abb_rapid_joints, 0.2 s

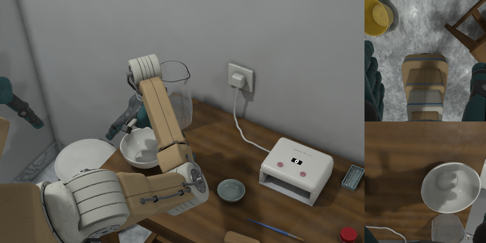R joints 29 36 87 -143 115 143, 536 -412 145, 0 0 -100, 71 71 0, 156, tips 0 -123 161, 43 121 166, 14 121 166, -14 121 166, -43 121 166. L joints 63 -9 59 4 -117 116, 620 -9 229, -1 0 -100, 0 -100 0, 156, tips 0 97 180, 43 -93 183, 14 -93 183, -14 -93 183, -43 -93 183. Torso joints 497. Camera -649 -286 1388, 70 -13 -70, -22 -98 -4
T_ROB_R: MoveAbsJ [29.4,35.7,87.5,-143.3,114.7,142.7], vmax, fine, tool0;
T_ROB_R: g_MoveTo 156.4;
T_ROB_R: Set_thumb [0.0,-122.9,161.0];
T_ROB_R: Set_index [42.7,121.0,165.9];
T_ROB_R: Set_middle [14.2,121.0,165.9];
T_ROB_R: Set_ring [-14.2,121.0,165.9];
T_ROB_R: Set_little [-42.7,121.0,165.9];
T_ROB_L: MoveAbsJ [63.0,-9.3,59.0,4.3,-116.7,115.5], vmax, fine, tool0;
T_ROB_L: g_MoveTo 156.4;
T_ROB_L: Set_thumb [0.0,96.6,180.2];
T_ROB_L: Set_index [42.7,-93.4,183.4];
T_ROB_L: Set_middle [14.2,-93.4,183.4];
T_ROB_L: Set_ring [-14.2,-93.4,183.4];
T_ROB_L: Set_little [-42.7,-93.4,183.4];
Set_torso [497.2];

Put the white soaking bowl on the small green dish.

T_ROB_R: MoveAbsJ [30.9,34.5,85.2,-144.9,114.2,141.7], vmax, fine, tool0;
T_ROB_R: Set_thumb [0.0,-123.3,160.0];
T_ROB_R: Set_index [42.7,122.0,165.3];
T_ROB_R: Set_middle [14.2,122.0,165.3];
T_ROB_R: Set_ring [-14.2,122.0,165.3];
T_ROB_R: Set_little [-42.7,122.0,165.3];
